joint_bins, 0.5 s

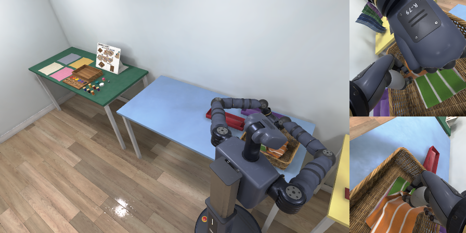R joints 87 -3 -94 73 104 -61 -43, 459 176 121, 11 -11 -99, -38 91 -14, 0, tips 14 35 125, 17 50 125, 7 45 63, -10 43 56, -22 41 51. L joints 81 55 -88 93 105 -55 -36, 552 214 121, -1 3 -100, -39 92 3, 0, tips 16 -41 123, 16 -56 124, 7 -45 63, -10 -43 56, -22 -42 51. Torso joints 677. Base. Camera -512 -366 1336, 33 65 -69, 84 -54 -10

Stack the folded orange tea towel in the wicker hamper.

113 109 128 110 112 126 126 0 128 128 128 128 128 128 128 128 128 128 128 128 128 128 128 117 137 125 127 128 134 116 0 128 128 128 128 128 128 128 128 128 128 128 128 128 128 128 129 128 128 128
